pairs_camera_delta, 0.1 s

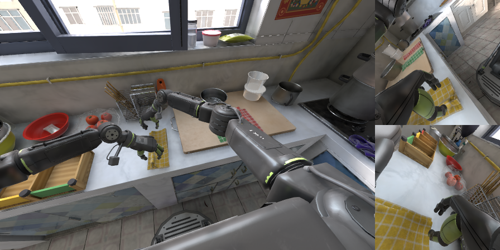R -205 11 708, 0 67 74, -100 -3 2, 44, tips 15 17 124, 24 76 125, 6 76 125, -10 40 66, -21 40 59. L -166 150 587, 0 66 75, -98 16 -14, 44, tips 15 -17 124, 24 -76 126, 6 -77 125, -10 -40 66, -21 -39 59. Base. Head -15 48. Camera 609, 0 -67 -74

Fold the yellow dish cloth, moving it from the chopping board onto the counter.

R: position x=+0 y=+7 z=+8 rotation rx=-0.1 ry=-0.6 rz=-0.8 grip=+1 thumb thumb_x=+0 thumb_y=+0 thumb_z=+0 index index_x=-1 index_y=+0 index_z=+0 middle middle_x=+0 middle_y=+0 middle_z=+1 ring ring_x=+0 ring_y=+0 ring_z=+1 little little_x=+0 little_y=+0 little_z=+0 | L: position x=-3 y=+5 z=+9 rotation rx=-0.1 ry=+0.8 rz=+0.0 grip=-1 thumb thumb_x=+0 thumb_y=+0 thumb_z=+0 index index_x=+0 index_y=+0 index_z=+0 middle middle_x=-1 middle_y=+0 middle_z=+0 ring ring_x=+0 ring_y=+0 ring_z=+0 little little_x=+0 little_y=+0 little_z=+0 | base forward=+0 left=+0 turn_left=+0.0 | head pan=-0.1 tilt=+0.0
